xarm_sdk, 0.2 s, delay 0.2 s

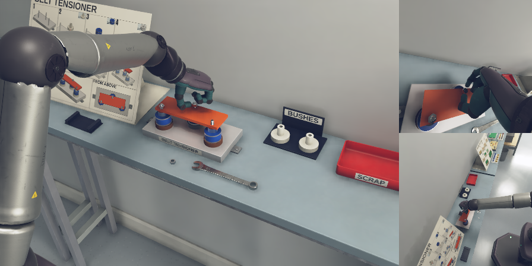R 661 2 960, -2 2 -100, 86 -51 -3, 9, tips 18 30 106, 18 64 108, 7 43 74, -10 40 66, -21 39 59. Base. Camera -100 -523 1641, 63 43 -64, 52 -85 -6
arm.set_servo_cartesian([660.6, 2.3, 960.1, -178.6, -0.3, 59.4])
arm.set_gripper_position(83)
arm.move_thumb(17.6, 29.6, 106.1)
arm.move_index(18.1, 64.3, 108.2)
arm.move_middle(6.6, 43.4, 73.6)
arm.move_ring(-9.8, 40.0, 65.8)
arm.move_little(-21.2, 38.8, 59.2)
base.move(0.0, 0.0, 0.0)

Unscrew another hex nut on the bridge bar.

arm.set_servo_cartesian([660.8, 3.4, 960.6, -179.9, 0.2, 11.4])
arm.move_thumb(17.5, 29.4, 106.1)
arm.move_index(18.5, 64.6, 108.2)
arm.move_middle(6.6, 43.2, 73.3)
arm.move_ring(-9.8, 40.0, 66.3)
arm.move_little(-20.9, 38.9, 58.9)
base.move(0.0, -0.1, 0.0)
